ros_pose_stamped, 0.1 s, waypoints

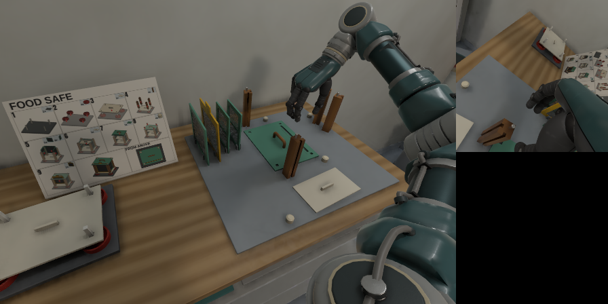R 375 -539 251, 0 1 -100, 24 97 1, 51, tips 15 13 124, 24 80 126, 7 80 125, -10 40 66, -22 39 59. Base. Head -39 42. Camera 117 -59 566, 57 -46 -67, -63 -78 0
pose: {position: {x: 0.3745, y: -0.5386, z: 0.2509}, orientation: {x: 0.122, y: 0.992, z: 0.003, w: 0.001}}
gripper: {position: 0.0515}
thumb: {thumb_x: 0.0152, thumb_y: 0.0134, thumb_z: 0.1242}
index: {index_x: 0.0236, index_y: 0.0797, index_z: 0.1256}
middle: {middle_x: 0.0068, middle_y: 0.0800, middle_z: 0.1252}
ring: {ring_x: -0.0102, ring_y: 0.0400, ring_z: 0.0661}
little: {little_x: -0.0216, little_y: 0.0393, little_z: 0.0593}
base: {forward: 0.0000, left: 0.0000, turn_left: 0.000}
head: {pan: -0.683, tilt: 0.735}

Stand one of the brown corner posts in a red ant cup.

pose: {position: {x: 0.3734, y: -0.5367, z: 0.2352}, orientation: {x: 0.122, y: 0.992, z: 0.003, w: 0.001}}
gripper: {position: 0.0507}
thumb: {thumb_x: 0.0154, thumb_y: 0.0135, thumb_z: 0.1242}
index: {index_x: 0.0236, index_y: 0.0792, index_z: 0.1256}
middle: {middle_x: 0.0068, middle_y: 0.0794, middle_z: 0.1252}
ring: {ring_x: -0.0102, ring_y: 0.0399, ring_z: 0.0662}
little: {little_x: -0.0216, little_y: 0.0387, little_z: 0.0592}
base: {forward: 0.0001, left: 0.0004, turn_left: 0.000}
head: {pan: -0.679, tilt: 0.736}
